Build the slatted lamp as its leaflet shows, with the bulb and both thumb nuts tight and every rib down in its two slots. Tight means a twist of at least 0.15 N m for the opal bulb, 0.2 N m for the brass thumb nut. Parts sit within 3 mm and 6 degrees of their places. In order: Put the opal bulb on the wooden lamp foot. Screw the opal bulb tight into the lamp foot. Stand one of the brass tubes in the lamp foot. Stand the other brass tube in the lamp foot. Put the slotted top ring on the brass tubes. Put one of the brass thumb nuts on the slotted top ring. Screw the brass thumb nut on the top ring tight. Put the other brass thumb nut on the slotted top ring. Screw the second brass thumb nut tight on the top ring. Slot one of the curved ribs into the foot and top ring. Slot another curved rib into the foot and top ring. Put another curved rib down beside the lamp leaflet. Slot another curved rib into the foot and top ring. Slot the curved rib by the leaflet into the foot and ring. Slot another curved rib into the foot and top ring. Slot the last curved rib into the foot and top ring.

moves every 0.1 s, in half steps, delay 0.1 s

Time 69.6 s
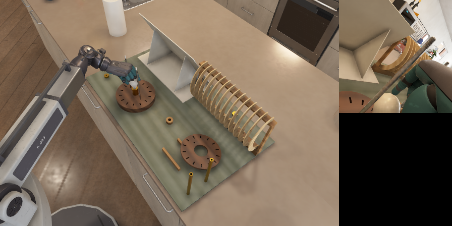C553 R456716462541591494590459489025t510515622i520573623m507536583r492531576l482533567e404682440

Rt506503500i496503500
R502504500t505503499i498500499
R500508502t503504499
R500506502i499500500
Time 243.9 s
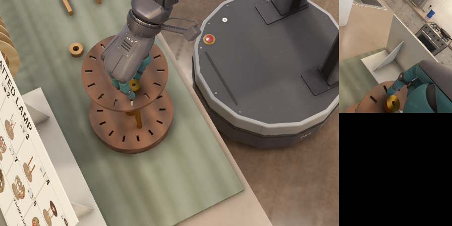C566 R478747373505600499431503427007t508529623i522568623m506534581r492530574l482532564e506705415

Rt500499500i500500501m500500502
Rt504498499i495500500m500502506r500501503l500500505
Rt507497499i493501500r499501504l500501507
Rt506506500i494501500
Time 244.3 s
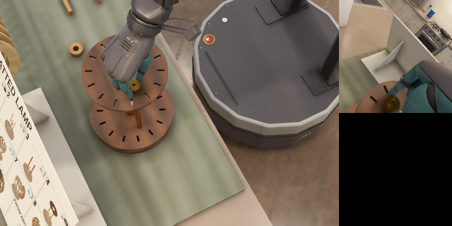C566 R478747373505600499431503427010t513527622i517568623m506536585r492531577l482532568e506705415

Rt502506500i498497500
Rt501505500i500495499l500500501
Rt500500499i500494499
Rt501504499i500498500
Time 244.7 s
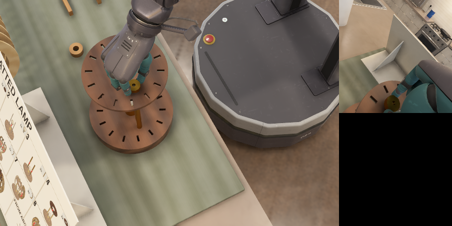C566 R478747373505600499431503427006t514530622i515567623m506536587r491532579l482532570e506705415

Rt501509497i500494499m500499498r501499497l501500499
Rt502514496i502489498m500498496r501499496l501499496
Rt502514496i502488498m500498496l502499496
Rm500498496r500499496l502499496
Rm500498496r500499496l502500496
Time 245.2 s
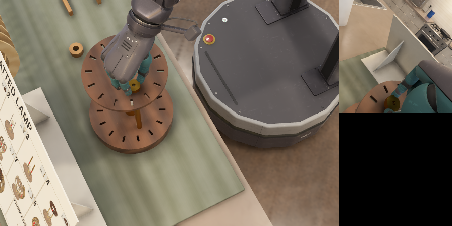C566 R478747373504600499431503427003t515532622i516566623m506534582r492531575l483531566e506705415

Rm501499496r500499496l501499496
Rm501499496r500499496l501499496
Rm500499496r500499496l500499496
Rm500499496r500499496
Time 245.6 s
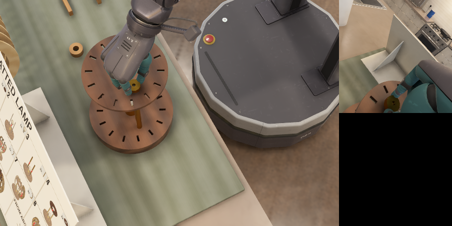C566 R478747373505600499431503427003t515531622i516565623m507533577r492529570l484530560e506705415

Rm500499496r500499496
Rm500499496r500499496l500501499
hold
Rm500500497r500500496l500501499
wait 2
Rm500501498r500501497
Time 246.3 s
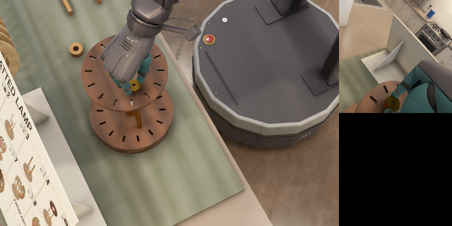C566 R478747373505600499431503427003t514531622i516565623m507533571r492529565l483531557e506705415

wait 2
Rt501511497m500500502r500500501l500500501
Rt500499499i500501500m500500503r500500503l500500502
Rt499495500i500505501m500500505r500500504l500500503
Rt495496500i504504501m500501504r500500504l500500504
Rt490500500i510500500m500501504r500501504
Rt486505500i513495499m500501503r500501503l500501503
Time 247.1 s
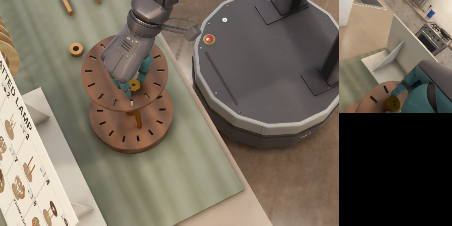C566 R478747373505600499431503427008t507528622i523568623m507533576r493529570l483531561e506705415

Rt488508500i512493499m500501503r500501503
Rt495509500i505492499l500501502
Rt505511499i498490498m500500502r499500502
Rt510514498i493487497
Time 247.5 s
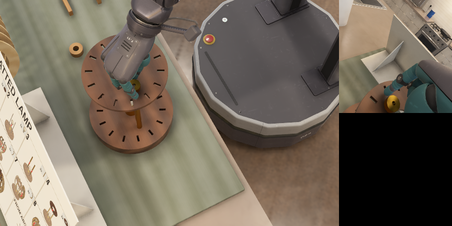C566 R478747373505600499431503427000t500535623i530559622m507535578r492530572l483532563e506705415

Rt512510499l500500501
Ri495492498m499500502r500500501
Rt511509498i495492498l500500501
Rt512510497i494492498
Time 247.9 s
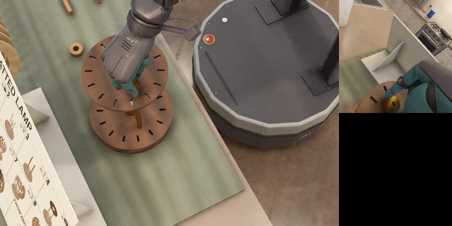C566 R478747373505600499431503427000t503535623i527559622m506535579r492530574l482532564e506704415

Rt513511496i494492497
Rt513511495i494491497m500500501
Rt513513495i495490497r500501501l500500501
Rt512514495i495488497
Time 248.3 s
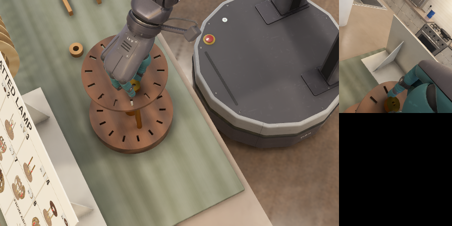C566 R478747373505600499431503427002t510532623i521564623m506535580r492530574l482532564e506704415

hold
Rt504500499i497501500
Rt502498499i498503500
Rt501496499i498505500
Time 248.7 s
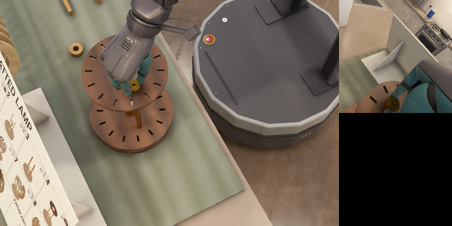C566 R478747373504600499431503427006t515530623i516566623m506535580r492531575l482532565e506705415

Rt498497499i501504500
Rt492499500i508501501
Rt486504500i513496500
Rt485508500i514493499
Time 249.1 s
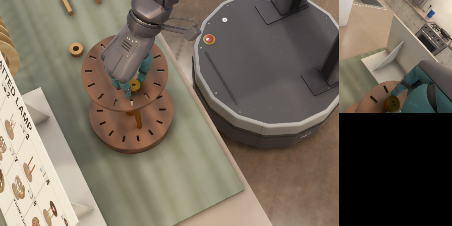C566 R478747373505600499431503427009t508528622i522569624m506535580r492531575l482532565e506705415

Rt491509500i509492499
Rt500510499i501491498
Rt508512498i494488497
Rt511514497i493487496
